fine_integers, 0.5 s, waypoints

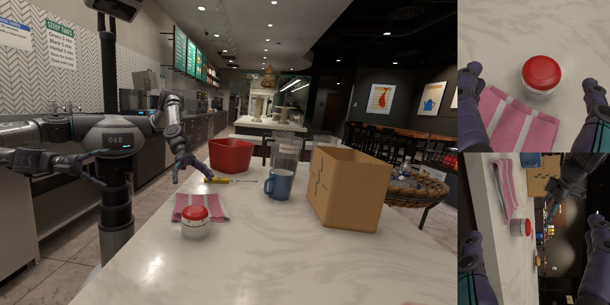R 379 -86 981, 46 88 -10, 5 9 99, 83, tips 0 -50 96, 8 49 97, -8 49 97. L 563 85 987, 88 -10 -46, -11 -99 0, 83, tips 0 48 96, 8 -47 97, -8 -46 97. Camera 1007 -164 1176, -76 61 -22, 61 79 8
37926,-8649,98080,5119,20603,18564,8320,0,-5042,9599,760,4904,9688,-760,4909,9693,56312,8540,98668,26348,-1521,15944,8302,0,4772,9615,760,-4677,9715,-760,-4644,9662

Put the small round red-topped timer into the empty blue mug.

37922,-8667,98085,5115,20600,18568,8320,0,-5031,9605,760,4898,9692,-760,4904,9697,58853,7055,96071,25879,-2525,15810,8320,0,5044,9617,760,-4943,9720,-760,-4913,9665
